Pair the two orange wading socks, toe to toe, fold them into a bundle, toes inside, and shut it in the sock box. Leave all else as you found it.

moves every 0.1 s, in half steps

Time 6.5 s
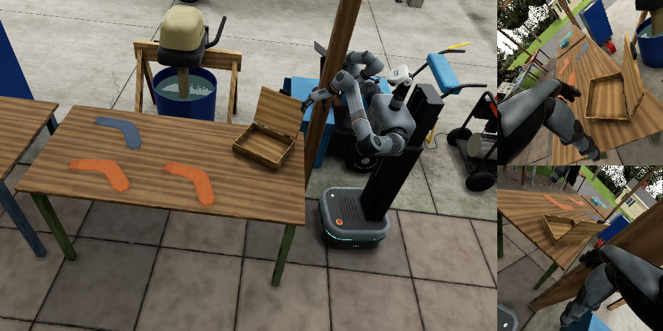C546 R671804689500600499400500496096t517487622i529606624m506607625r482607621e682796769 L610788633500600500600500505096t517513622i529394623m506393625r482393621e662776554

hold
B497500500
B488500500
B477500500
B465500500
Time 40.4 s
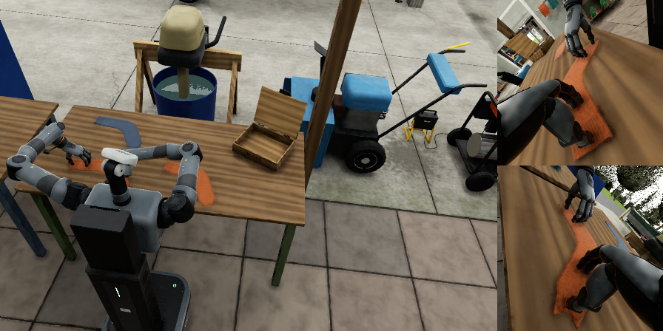C546 R360876563498600501444498583060t517509624i527585625m506585625r484585621e459798546 L299876594502600500400502498060t517492624i527415625m506414625r484414621e280801515

R502506500 L502506500
R500508500 L500508500500500498500
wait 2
Rt500499499
hold
Lt501499500
Rt500499500
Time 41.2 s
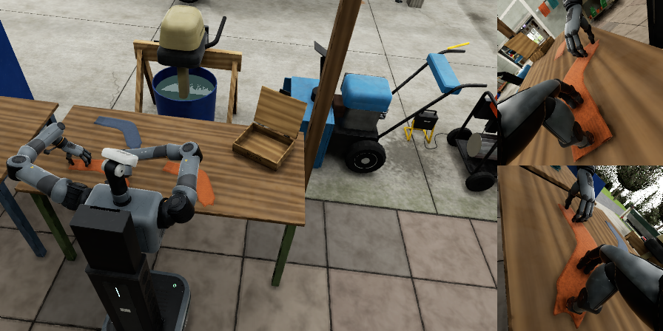C546 R360876563498600501444498583060t517508623i527585625m506585624r484585621e459798546 L299876594502600500400502498061t517492623i527415625m506415624r484414621e280802515

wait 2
Rt500504501i500498500m500499500r500495500 L502508500t500496500i500502500m500501500r500505500
R500506502t500510500i500495500m500498500r501494500 Lt501487500i499507500m500504500r501506500
R498506504t501521498i499490499m500495499 L504508500t501474497i499513499m500507499
R497506506t503533494i499483498m500490499r500497500 L506508499t503461491i498521497m500512498r500504500
R497506506t504537489i498479496m500487498r500496500 L506508501t503464489i498521496m500514498r501507500
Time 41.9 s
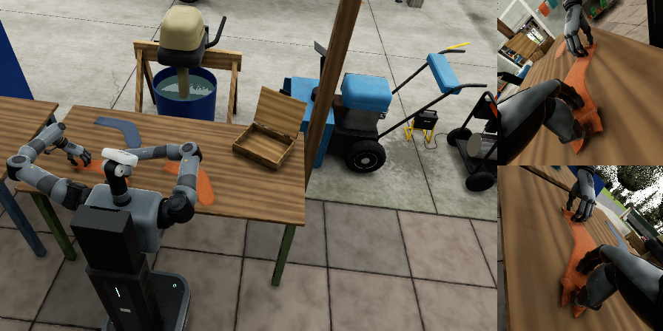C546 R359877564498600501444498583034t517527622i526575624m506580624r485579621e458798546 L300876594502600500400502498027t518469621i526428624m506422623r484420621e280802515

R497506506t502523493i499484497m500488498r501493500 L504504502t502482494m500512499r501510500
Rt500505499i499492499m500491499r501490500 L504504500t500497500i500506499m500506500
R498504502t499492505i500499501m500495501r501490500 L504504500t499511505i500498501m500499501r500502500
R498506504t499491504i500500501m500498501r501494500 L504504500t498521507i501492502m500496502
R498506504t499487504i500504501m500502501r500500499 L504504502t498523506i501490502m500495502r500498500
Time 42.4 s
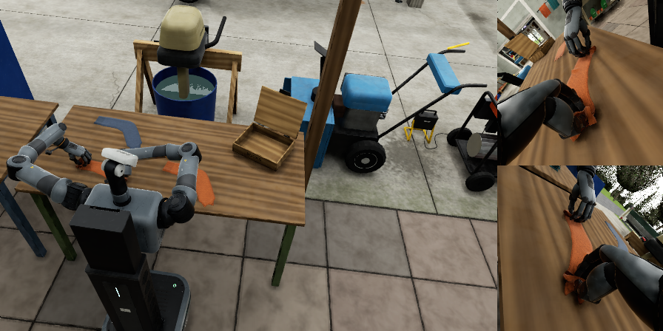C546 R358877565498600502444497583007t518541619i525562622m506567623r486567621e458799546 L302877594502600500400502498013t518462620i525436623m506431623r485429621e280802515

R498506504t498485504i501507502m500503502r500503500 L504506502t499517504i501493502m500499502r500501500
R496506504t499485504i501508502 L504508502t499513502i500496501m500500501
R496508504t499491503i500504502m500500502r500499500 L502510500t500503501i500500501r500505500
R496510504t499493502m500499501 L502510500t500493499i500503499m500501499r500505500
R496510504t500498501i500497500m500496500r500496500 L502508502t501481496i499510498m500504499
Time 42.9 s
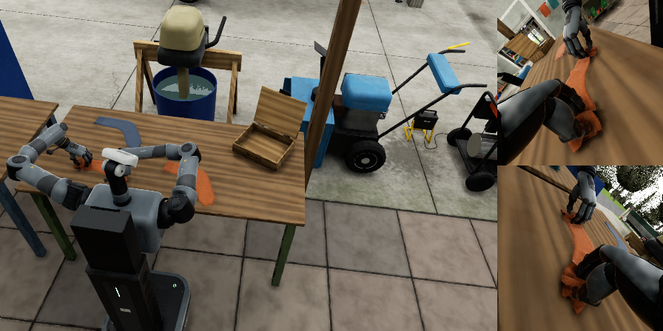C546 R358876566498600501444498583022t517529623i525568625m506568625r486568621e457799546 L303876594502600501400502498028t517474623i526430625m506430624r486432621e280802515

R497510506t501509498i500495499m500497499r500495500 L504508502t503469489i499516495m500508497
R499508506t503523493i499488497m500494498r500495500 L506508501t505467485i499519494m500510497r500501500
R499508506t504535485i499482493m500491496 L504506502t504477488i499515495m500509497r500503500
R496504504t504529486i499483494m500491497r500497500 L504504500t503480490m500507498r500503500
R496504504i499485494m500492498r500497500 L506506499t503479490i499515495m500507498r500504500
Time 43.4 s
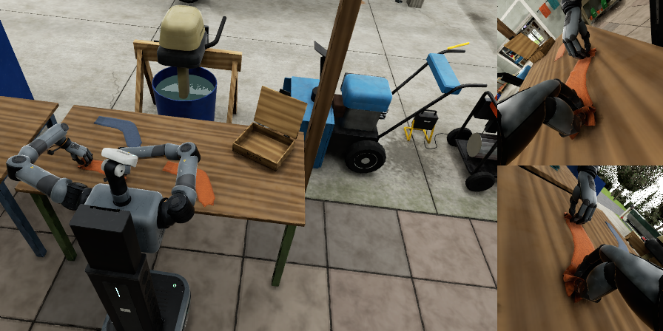C546 R357877567498600501444498583001t518544619i525560623m506562622r486562621e456799546 L304877594502600500400502498000t518454618i525439623m506437622r486436621e280802515

R496504504t504523488i499484494 L506506501t504478489i499516494m500508498r500503500
R497506506t504524487i499483493m500491497r500497500 L506508501i499517494m500509498r500503500
R497506506t504525487i499482493 L506508501t504478488i498518493m500510497r500503500
R497508506m500491497r500498500 Li498519493
Rt504525486i498481492r500498500 L504508502t504477487r500502500
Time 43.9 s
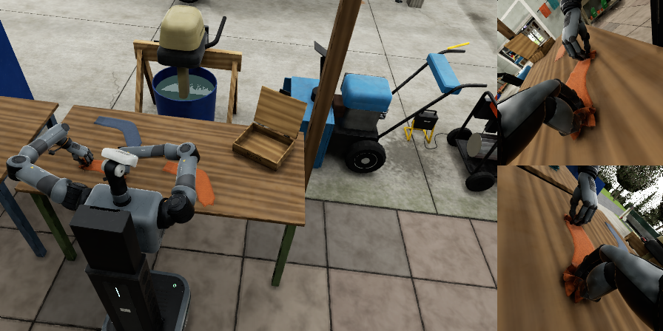C546 R356877568498600502444497583000t518544620i525561623m506561623r486558621e455799546 L305877594502600500400502498000t517454619i525439623m506439623r486441621e280802515

Rt504526486m500490496 Lt504476487
R500506502 Lm500510497
Li498519492m500510496r500501500
Ri498480492 Li498520492
R500508502 Lt505475486r500501500
Rr500499500
Rm500489496 Lm500510496
Rt504527485 Lr500501500
R500504502 L500504500
R500498502i498479492 L502498500
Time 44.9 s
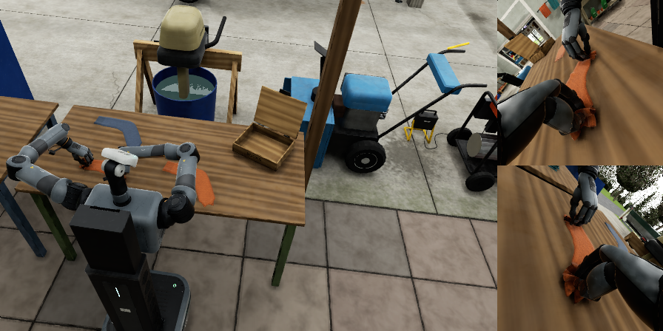C546 R356876569498600502444498583000t518544620i525561624m506560624r487556621e455799546 L306876594502600500400502498000t517454619i525439624m506439624r487443621e280802515

R500490502 L502490502i498521492
R500482500i498479491r500499500 L502482502m500511496
R502476498t504528484i498478490m500488495 L502476500t505474486i498521491
R502474498 L500474498i498521491r500501500
R502474500r500499500 L500472500t505473485i498522491m500511495
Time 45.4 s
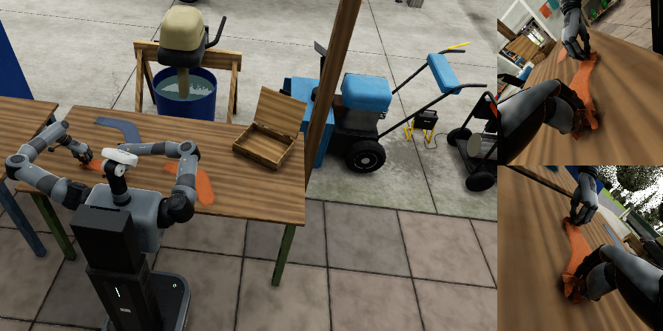C546 R356871568498600501444498583000t518544620i525560624m506560624r487555621e456797546 L306871595502600500400502498000t517453620i525439625m506440624r487444621e280800514

R502474502t504529484 L502472500
R504472502 L506472499i498523490m500512495r500501500
R506470499 L508470499t505473484
R508470499 L506470499r500501500
R510472499 L506472499500502500500
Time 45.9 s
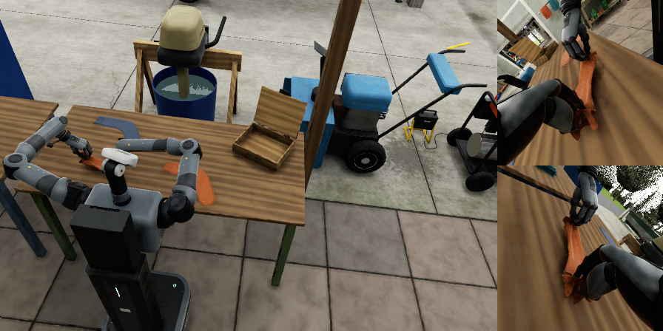C546 R358863569498600501444498583000t518544621i525560624m506560624r487555621e459793546 L307863594502600500400502498000t517453620i525439625m506440624r487445621e280797512

R512472499 L510474501
R514472498 L514472502
R516472498500502500500r500499500 L516472502
R518472500 L520474502500502500500
R522474499 L526476501
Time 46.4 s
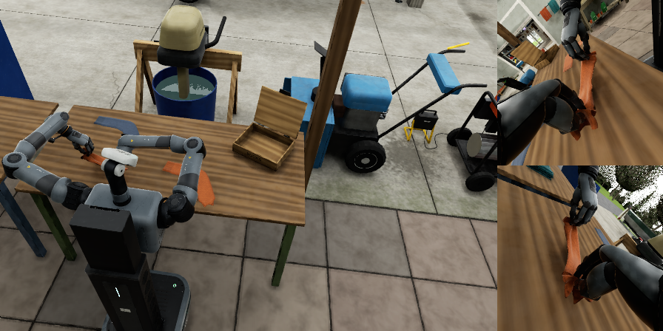C546 R362855568498600502445497583000t518544621i525560624m506560624r487554621e464788544 L312855595502600500400502500000t517453620i525439625m506440624r487446621e280795512

R528478499500502498500 L530476501500502500500
R532480498 L534476502e502488504
R536482496500502500500 L539478504500502500500
R540482495500504500500 L543480503500504500500
R544484497 L547482505500504500500
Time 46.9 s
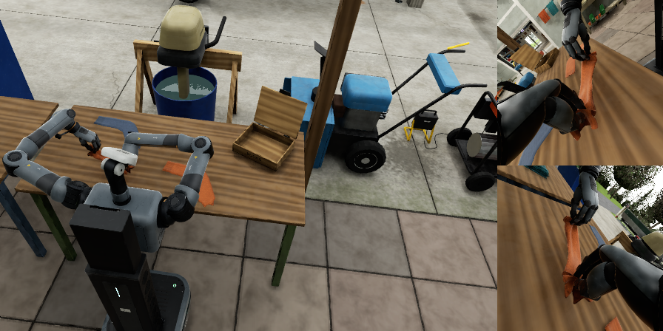C546 R372850568498600502447497585000t518544621i525560624m506560624r487554621e472784542 L322849596502600500400502502000t517453620i525439625m506440624r487446621e281794514

R548484496498504500500 L553484504500504500500
R554486498498504500500 L559486503
R560488497500504500500 L563488503500504500500
R564490495500504500500 L569490502500506500500
R550494494500504498500 L557494501
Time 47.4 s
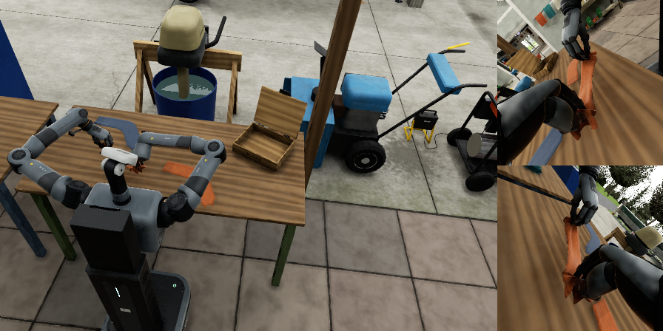C546 R387847567498600502450497587000t518544621i525560624m506560624r487554621e487782536 L340846597502600500400502507000t517453620i525439625m506440624r487446621e283796519

R524498497 L526498501
hold
R496500500
hold
hold
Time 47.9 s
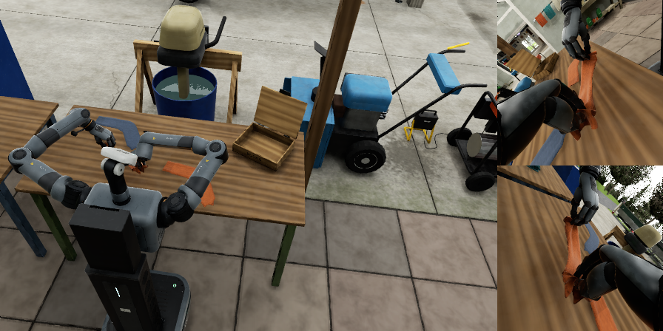C546 R389846566499600502451498587000t518544621i525560624m506560624r487554621e489782534 L341846597502600500400502506000t517453620i525439625m506440624r487446621e284796520

hold
hold
R534492496500502502500 L534492500500502500500
R570484494500506504500 L570486500500504500500e515502526
R586486494500508504500 L591488500502506500500e520504536
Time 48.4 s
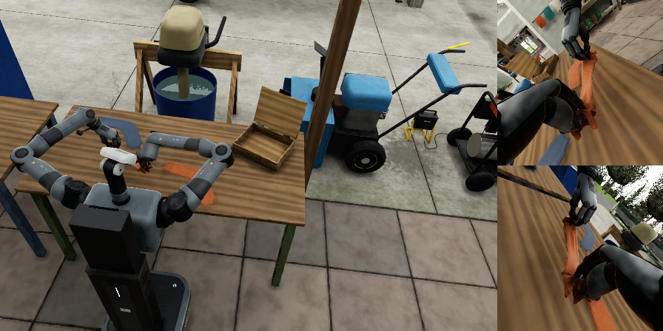C546 R398844566497600502453497588000t518544621i525560624m506560624r487554621e497782530 L350844597502600500400502508000t517453620i525439625m506440624r487446621e285796523

R586492494500506500500 L593494501502506500500e525510541
R580496495498506498500 L589498504500506500500e529512543
R580498493498506498500 L585500504500506500500e534512546
R584498492500506500500 L591498502500506498500
R586502492500506500500 L595500499502506498500
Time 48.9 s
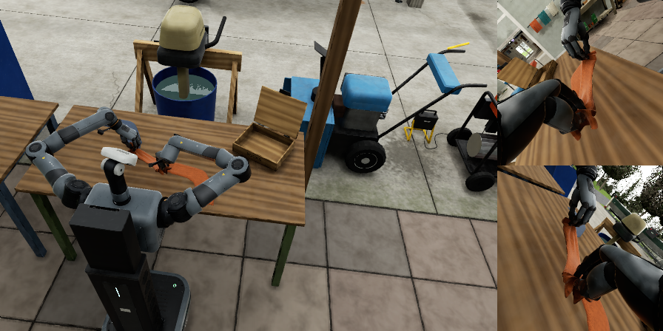C546 R421844564497600503458496591000t518544621i525560624m506560624r487554621e514782511 L376844597502600500401502514000t517453620i525439625m506440624r487446621e294800535

R584502494500506500500 L595502501502506500500
R580502497498506500500 L591502504500506500500
R578502499498506498500 L587504504500506500500e553504542
R576504497500506498500 L585504506502506500500e555502538
R574504495500506500500e516496426 L581502507502506500500e557506536
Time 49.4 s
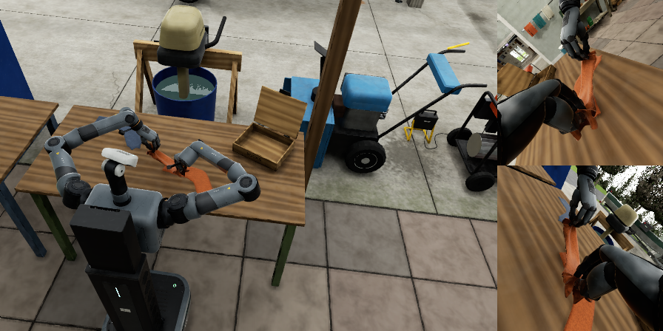C546 R443845563498600503464497593000t517544621i525560624m506560624r487554621e523784488 L401845599502600500402502521000t517453620i525439625m506440624r487446621e308802548

R572502498500506500500 L579502505500506498500e558506533
R568506498500506500500 L573502506
R564508497498504500500 L567504504502504500500
R560504497498504498500 L563502505502504500500
R554504496500504500500 L559502503500504500500
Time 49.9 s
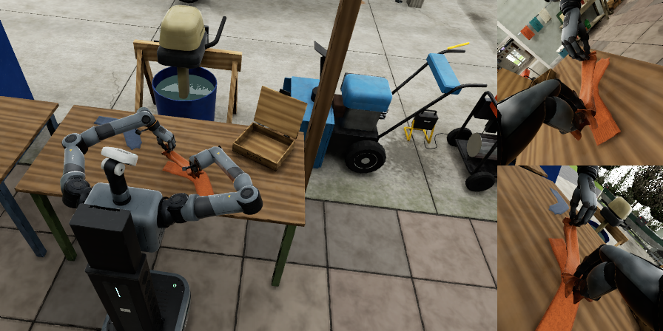C546 R461846562498600502468497595000t517544621i525560624m506560624r487554621e525782471 L420846600502600499403502525000t517453620i525439625m506440624r487446621e324804556

R548502496500504500500 L555504502500504500500
R544502497500504500500 L548502500
R530502499 L530500501502502498500
R516500498 L516500500
R510500499 L510500501
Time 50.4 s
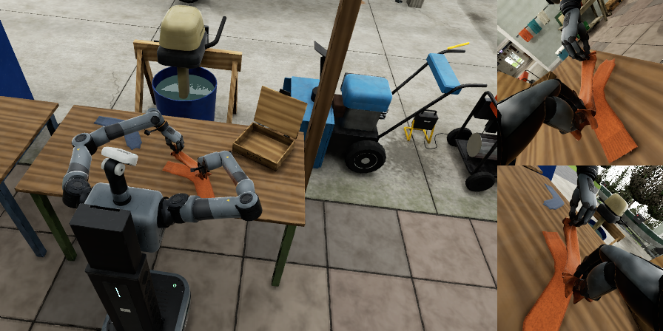C546 R470846561497600503470497595000t517544621i525560624m506560624r487554621e524782463 L430846600503600500404503527000t517453620i525439625m506440624r487446621e334805558

R512498501500502498500e501512492 L510500501e512492503
R514498500e503520492 L512502501
R508500499e505522493 L514500500500502500500
R502502498 L518500500
L522502501500502500500
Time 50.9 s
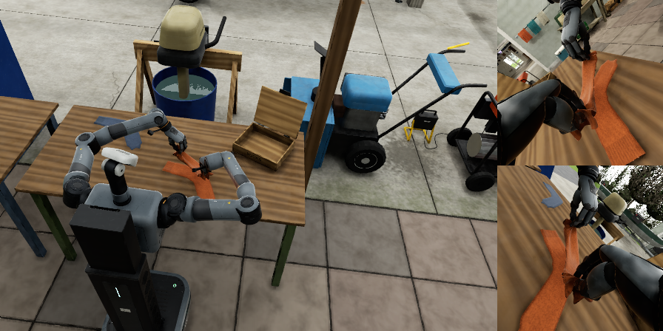C546 R472846561498600503471497596000t517544621i525560624m506560624r487554621e524786461 L434846600503600500404503528000t517453620i525439625m506440624r487446621e338804559

L514502502
L506500499
hold
hold
hold
hold
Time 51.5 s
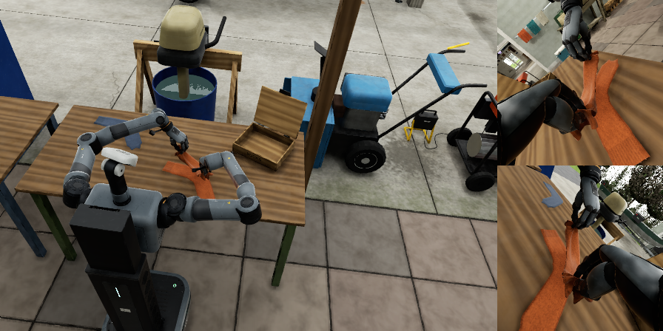C546 R472846561498600503471497596000t517544621i525560624m506560624r487554621e524786461 L435847601503600500404503528000t517453620i525439625m506440624r487446621e340804559

hold
R508508499500502500500e504514496 L504508500
R510518499e504526496 L506518501
R506514501e504520498 L508522501
L508522501
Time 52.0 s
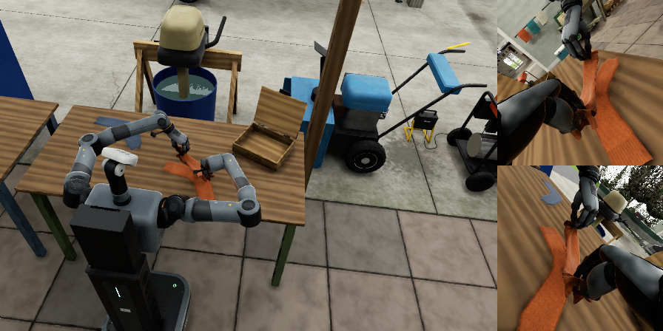C546 R474849561498600503472497596000t517544621i525560624m506560624r487554621e525789461 L437850601503600500404503528000t517453620i525439625m506440624r487446621e341806559

hold
R498500498
L498500500
hold
hold
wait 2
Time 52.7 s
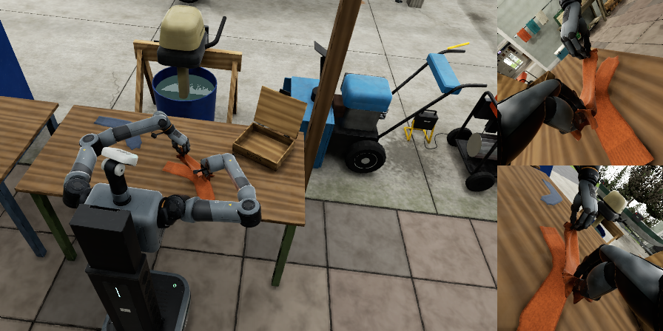C546 R474849561498600503472497596000t517544621i525560624m506560624r487554621e525789461 L437852601503600500404503528000t517453620i525439625m506440624r487446621e342806559

R506510499500506500500 L502506500
R512520499500512500500 L504514500
R514524500500512500500 L504518500500502500500
R512522501500512498500 L504516502
R512522501500514498500 L506516501
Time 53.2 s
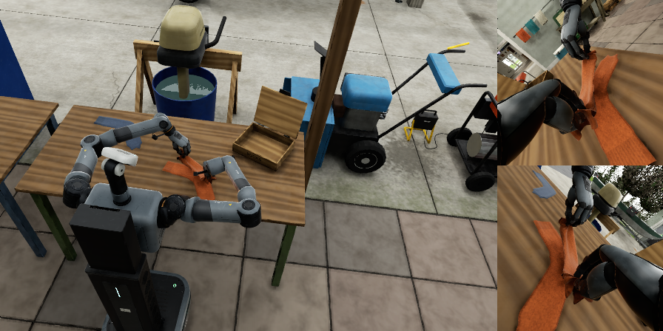C546 R476854561499600503480497598000t517544621i525560624m506560624r487554621e525789461 L438855601503600500404503529000t517453620i525439625m506440624r487446621e343808559

R512524499500512500500 L504516500
R506520497500508500500e498490504 L500514496
R499514494e499488506 L495514495
R493514493 L493514493
R491512495 L491514493
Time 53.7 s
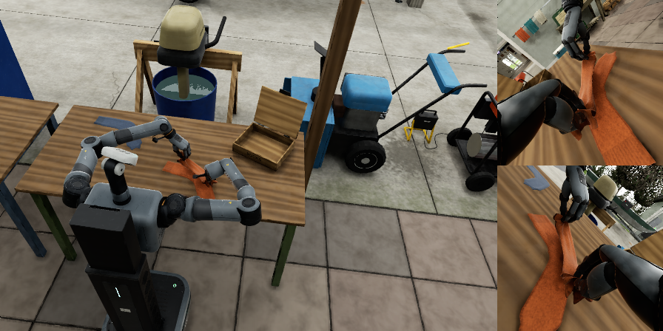C546 R477859560499600503487497599000t517544621i525560624m506560624r487554621e525787461 L438859600503600500404503529000t517453620i525439625m506440624r487446621e342810559

R491516493500498498500 L491514493
R491516493 L493516493
R491516491500498500500 L493518493
R491516491 L491516491
R493518491500496500500 L491516491
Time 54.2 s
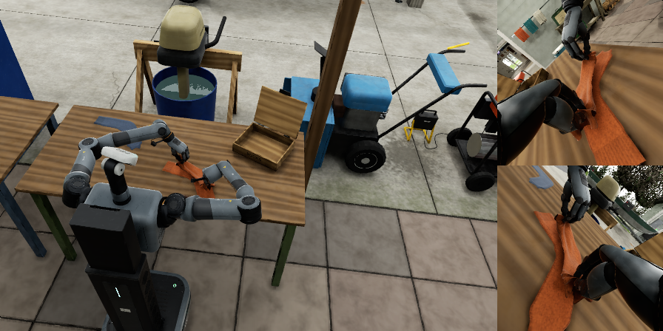C546 R475863558499600503485497599000t517544621i525560624m506560624r487554621e525787463 L436864598503600500404503529000t517453620i525439625m506440624r487446621e339812558

R493520491 L493518491
R493520493498496500500 L493520493
R493518495498496500500 L493520495
R493518495500496500500 L493520493
R493518495500496500500 L493518493
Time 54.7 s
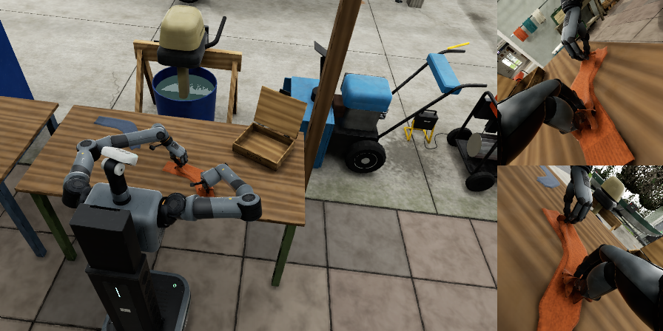C546 R473869556499600502481498598000t517544621i525560624m506560624r487554621e525786465 L434869596503600500404503529000t517453620i525439625m506440624r487446621e336815558

R495516495500496500500 L495516495
R495516495500494500500 L498516496
R497516494500494500500 L496516496
R498514496500496500500 L496514498
R498512498500496500500 L498512498
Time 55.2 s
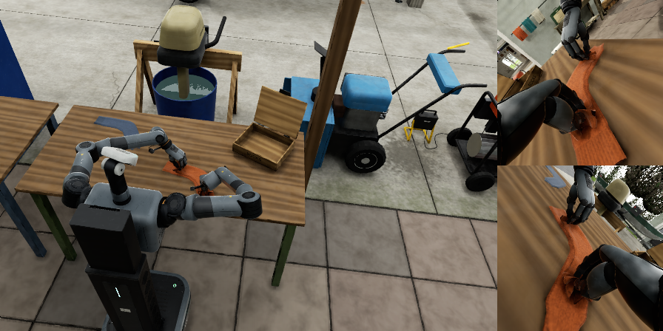C546 R472873555499600502477498597000t517544621i525560624m506560624r487554621e525785467 L432874595503600500404503529000t517453620i525439625m506440624r487446621e335817557

R498512500500496500500 L500510498e502498502
R500508500500496500500 L500506498
hold
hold
hold
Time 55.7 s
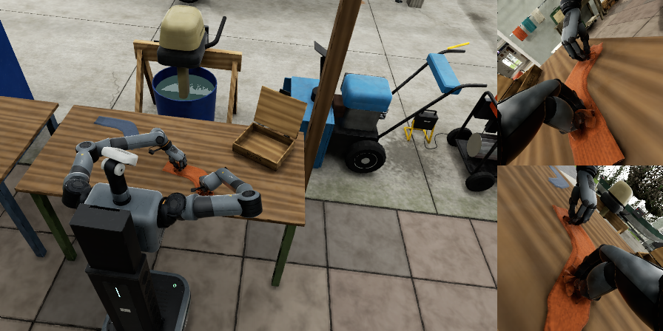C546 R472875555499600502474498597000t517544621i525560624m506560624r487554621e525785468 L432875595503600500404503529000t517453620i525439625m506440624r487446621e335817557

R500500496t504526486i498480491m500489495r500501500 L496500502t504476487i498521491m500511495
R501500494t502512495i499488496m500494498r500504500 L492500503t502490495i499513495m500506497r500497500
R503500492t500492501i500500499m500502499r499509500 L492500501t500510502i500501499m500498499r499491500
R501500490t500489503i500501500m500501500r499506500 L492500501t500514503i500501500m500499500r499494500
R501500490t500482503i501508500m500507500r499509500 L492500503t500521503i501494500m500493500r499491500
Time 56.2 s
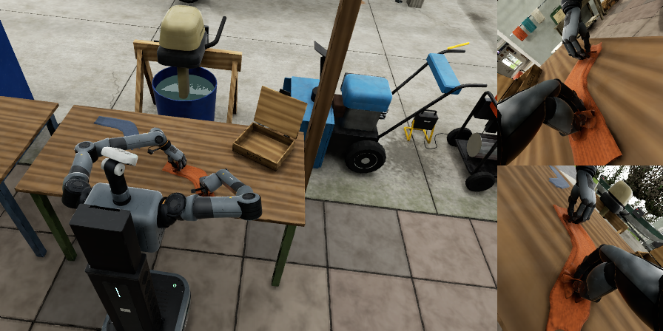C546 R472875553499600502474498597006t517538622i525560624m506561624r486561621e525786466 L431875595503600500404503529004t517460622i525440624m506439624r486439621e334817557

R501500492t500489502i500505501m500503501r500503500 L492500503t500513503i500496501m500497501r500498500
R501500492t500491500i501507500m500507500r499507500 L492500503t500510501i501492500m500493500r499493500
R501500492t500499500i500501500m500501500r500502500e499500490 L492500503t500502500i500497500m500498500r500497500
R503500492t500495500i501506500m500506500r499507500e499498490 L490500503t500505500i501493500m500494500r499492500
R503500492t500498500i500502500m500502500r500502500e499498490 L490500503t500501500i500498500m500499500r500498500
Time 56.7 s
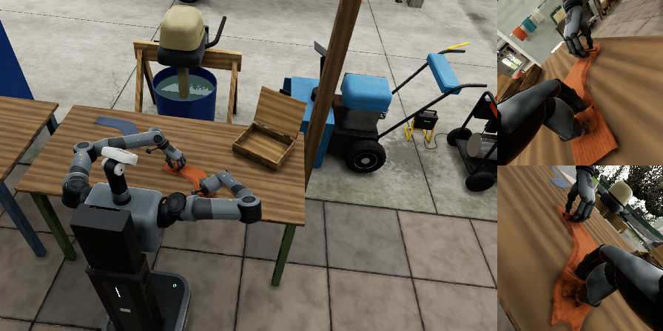C546 R473875551499600502474498597026t517526624i525568624m506568625r486568621e525787462 L429875596503600500404503529027t517475624i525432625m506431624r485431621e332817557

R501500494t500493500i501507500m500507500r499507500e499500490 L492500501t500506500i501494500m500494500r499494500
R501500492t500498500i500501500m500501500r500501500e499500490 L494500501t500501500i500499500m500499500r500499500
R503500492t500494500i501506500m500506500r499506500e499500488 L494502503t500507500i501494500m500494500r499494500
R503500494t500498500i500502500m500502500r500502500e497498490 L492500503t500502500i500499500m500499500r500499500
R501502492t500493500i501507500m500507500r499507500e497500490 L492502503t500507500i501494500m500494500r499494500
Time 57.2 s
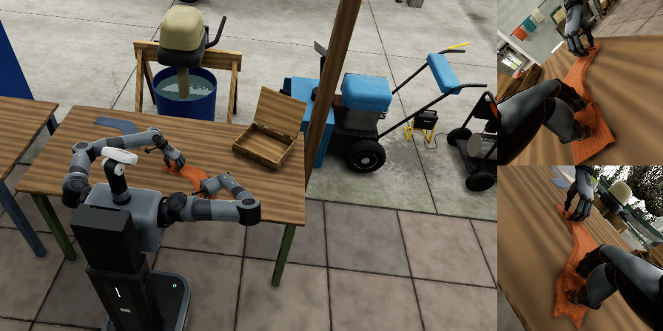C546 R474875549499600502474498597039t517519624i526575625m506575625r485575621e524787460 L427875597503600500404503529039t517481624i526425625m506425625r485425621e331817556

R501500492t500489500i501510500m500510500r499510500e499500490 L492500503t500510500i501490500m500490500r499490500
Lt500510500i501490500m500488500
Lm500493500
Lm500498500
L500500500
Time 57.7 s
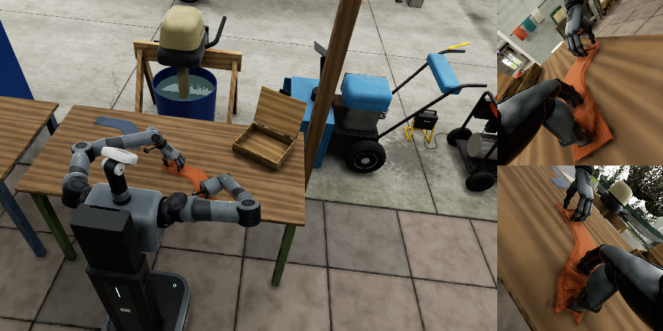C546 R474875548499600502474498597059t517509624i527585625m506585625r484585621e524787458 L426875597503600500404503529060t517491624i527415625m506414625r484415621e330817556

hold
hold
Rt500502500i500499500r500497500 Lt500499500i500501500m500502500r500501500
R500498500500502500500i500498500m500498500r500498500 L500498500t500494500i500503500r500505500
Rt500505500i500497500m500499500r501494500 Lt501487499i499507500m500504500
R502498498500502500500t500502500m500498500r500499500 L498498500t501479497i499511499m500506499r500505500
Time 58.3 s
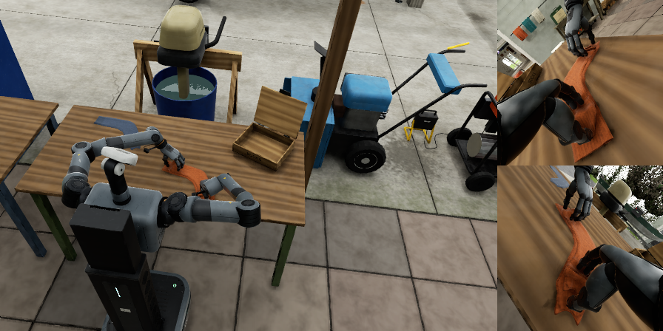C546 R474875548499600502475498597055t517512624i527583625m506584625r484581621e524787458 L426875597503600500404503529047t517482623i527420625m506417625r484419621e330817556

R502498496t500504500i500498500r500495500 L494498501t501482497i499511499m500507499r500505500
R502498496500502500500t500508500i500495500m500497500 L494498501t500490498m500506499r500505500
R501498494t500501500i500499500m500499500r500498500 L494498501t500501501i500501500m500502500r500502500
R501498492500502500500t500505500i500496500m500497500r500497500 L492498503t499510502i500496500
R501500492t500497500i500501500m500499500r500502500 L490498503500500502500t499516502i501492501m500496501r500496500
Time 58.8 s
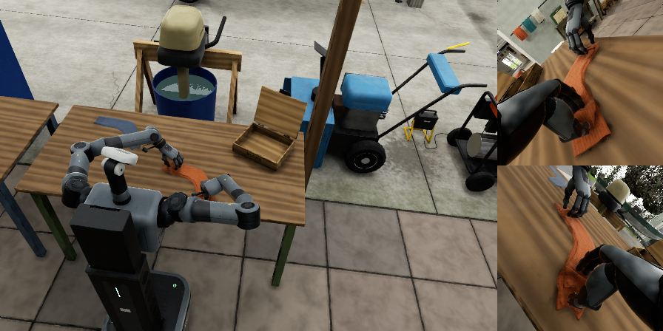C546 R474874546499600502477498597046t517517624i526579625m506581625r485577621e524787456 L424874598502600500404502529034t517475623i526426624m506423624r485424621e329816556

R501500492500502502500t500498500i500499500m500498500r500502500 L488500503t499510502i500496501m500500501r500499500
R503500490i500501500 L488500503t500508501i500497501m500498501r500498500
R503500488500502500500t500499500i500499500m500498500r500499500 L489500505t500503500i500499500m500501500
R503500488r500499500 L487500506m500499500
R505500487500502500500t500501500i500499500m500499500r500498500 L485500506t500499500i500501500m500501500r500501500
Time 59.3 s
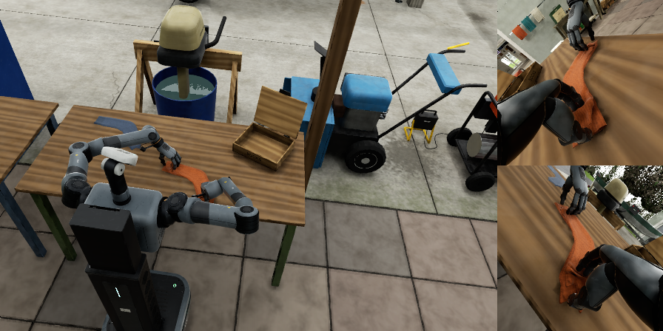C546 R475874543499600503479497598048t517514624i526579625m506579625r485579621e523788451 L420875599502600500404502529047t517485624i526421625m506421625r485421621e328816556

R505500487500502500500t500505500i500498500m500499500r500495500 L487500506t500499500i500501500r500501500
R503500490500502500500t500501500i500499500r500499500 L488502503
R501500494r500501500
hold
L498500500
hold
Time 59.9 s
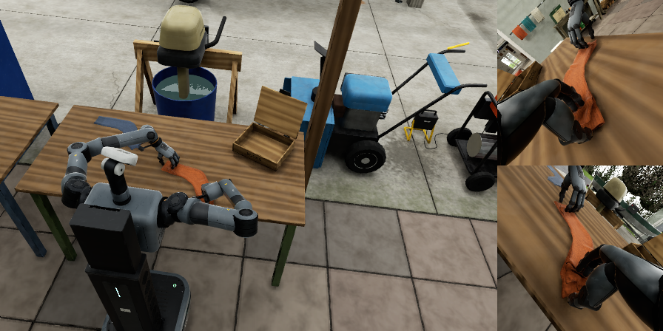C546 R476874541498600503480497598046t517516624i526578625m506578625r485578621e521788448 L418875599502600500404502529046t517484624i526422625m506422625r485422621e326817555

hold
Lm500500499
Li500501499
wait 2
L500490502
R500500502m500499500 L498480502m500500501
R498500504 L496472502500498500500i500500501
R498502504502500500500 L494468503
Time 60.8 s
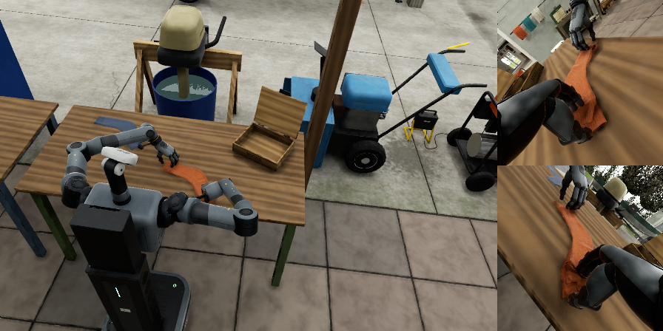C546 R476874542498600502480497598045t517516624i526578625m506578625r485578621e522788449 L418871600502600500404502528046t517484624i526422624m506422625r485422621e325815555

R500502504502498500500 L490466503
Rt500501500 L484466504e490480499
R498500502 L479466507e486478498
R498500504502500500500e501496506 L473468507
R499500506 L465470508
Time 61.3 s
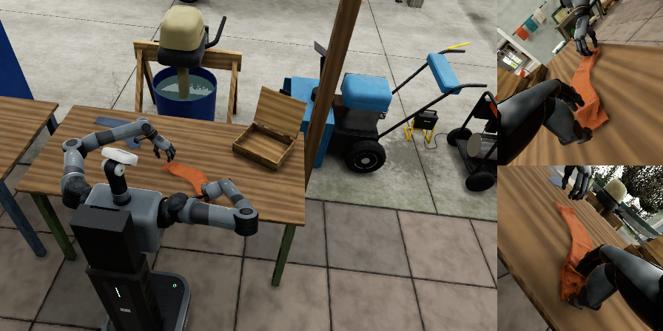C546 R476875543499600504479496598045t517516624i526578625m506577625r485578621e522788450 L413862601502600500404502528046t517484624i526422625m506422625r485422621e322810555

R498500504i500499500r500499500 L463474510498500498500
R498500504502498500500 L463480510
L465484510
R498500502 L471490509
R498500504 L475494507
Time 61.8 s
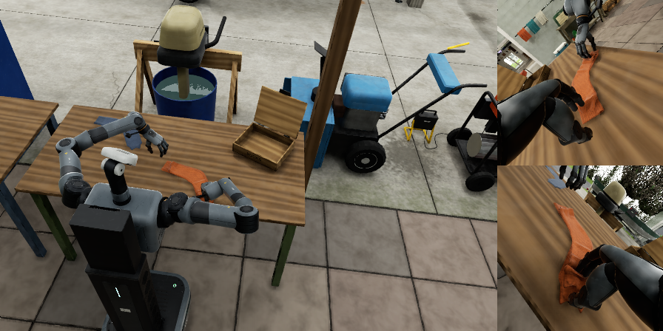C546 R475875544498600505478495597044t517516624i526577625m506577625r485577621e522787451 L403856604503600499404503528046t517484624i526422625m506422625r485422621e317808552

hold
L496498502
L500500500
hold
hold
R500502500
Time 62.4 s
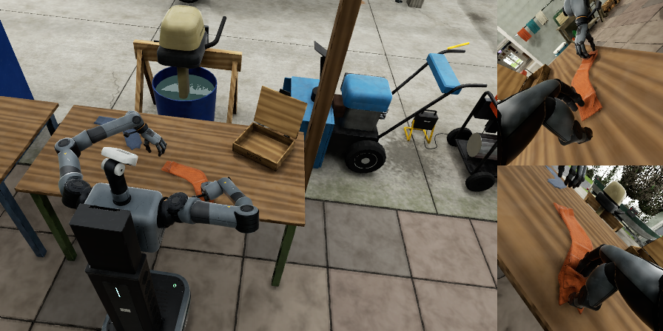C546 R475875545498600505478495597044t517516624i526577625m506577625r485577621e523787452 L401856605503600499404503528046t517484624i526422625m506422625r485422621e316808552

R500506500
R500508500
R500506500
R500506500
R500506500
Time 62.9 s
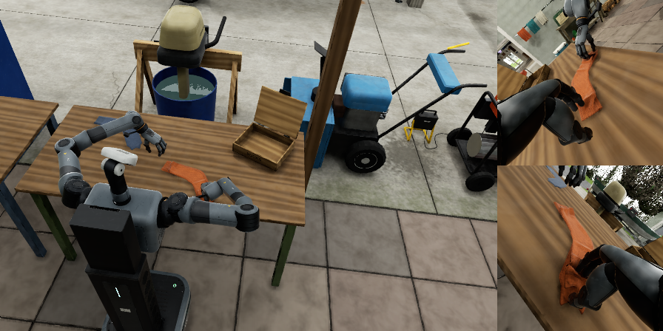C546 R475876545499600505478495597044t516516624i526577625m506577625r485577621e523787453 L401856605503600499404503528046t517484624i526422625m506422625r485422621e316808552

hold
hold
Rm500499500
hold
Rt501501500
Ri500501500
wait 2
R500506500t501502500i500499500r500496500
R500506502t501509499i500495500m500497500r501494500
Rt500505500m500496500r500497500
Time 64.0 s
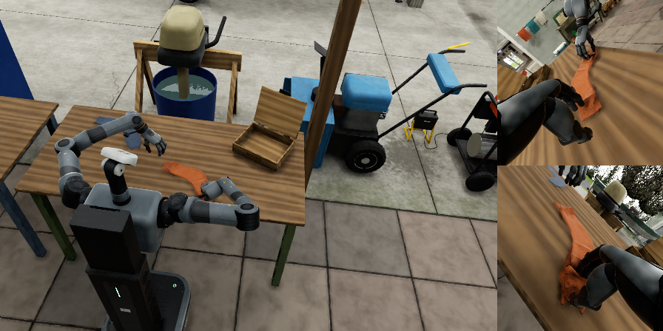C546 R475876545499600505478495597039t517519623i526575625m506575625r485573621e523787454 L401856604503600499404503528046t517484624i526422625m506422625r485422621e316808552

R500506504t501511498i500494499m500496499r500497500
R500506504t500500501i500498500m500498500
R500504504t500503500i500498500r500496500
R500504502t501511498i499493499m500496500r500496500
R500504502t500502500i500497500m500496500r500498500
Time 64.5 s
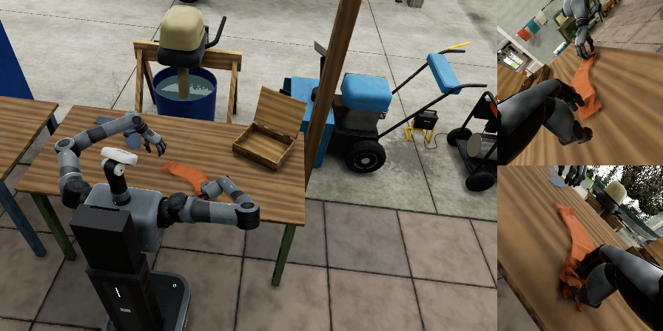C546 R474876546498600505478495597024t517528622i525568624m506571624r486568621e523787455 L401856605503600499404503528046t517484624i526422625m506422625r485422621e316808552

R500504504t500502501i500497501m500496501r500497500
R500504504i500498501m500496501
R500504504500500500500t500501501i500497501m500496501r500496500
R500506504t500508498i500495499m500497499r500495500
Rt502524492i499487496m500493497r501494500
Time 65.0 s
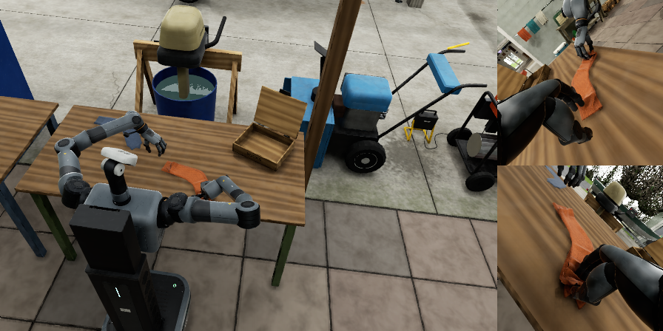C546 R474876547498600506478494597015t517532623i525563624m506565624r486563621e524787457 L401856605503600499404503528046t517484624i526422625m506422625r485422621e316808552

R500506504t504535485i498480492m500489496
Rt504530486i499482493r500497500
R500504502t504525487i499483493m500492498r500498500
R500506504t504526486i498482492m500492497r500498500
R500506504t504526486i498480492m500491497r500497500
